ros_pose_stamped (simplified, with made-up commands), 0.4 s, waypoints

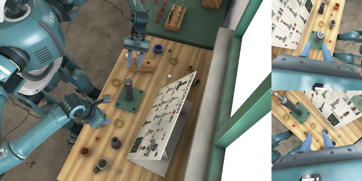R 424 -170 247, 22 33 -92, 83 -56 0, 38. L 437 120 237, 5 -54 -84, -100 -9 -1, 37. Base. Camera 682 -443 1032, -20 47 -86, 93 36 -2
right_pose: {position: {x: 0.4237, y: -0.1703, z: 0.2471}, orientation: {x: -0.864, y: -0.461, z: -0.177, w: 0.095}}
right_gripper: {position: 0.0375}
left_pose: {position: {x: 0.4370, y: 0.1198, z: 0.2370}, orientation: {x: 0.706, y: -0.649, z: 0.210, w: 0.189}}
left_gripper: {position: 0.0373}
base: {forward: 0.0000, left: 0.0000, turn_left: 0.000}

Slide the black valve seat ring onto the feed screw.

right_pose: {position: {x: 0.3783, y: -0.2053, z: 0.1099}, orientation: {x: -0.803, y: -0.568, z: -0.150, w: 0.104}}
left_pose: {position: {x: 0.4743, y: 0.2554, z: 0.1838}, orientation: {x: 0.818, y: -0.521, z: 0.207, w: 0.130}}
base: {forward: -0.0002, left: -0.0001, turn_left: 0.000}
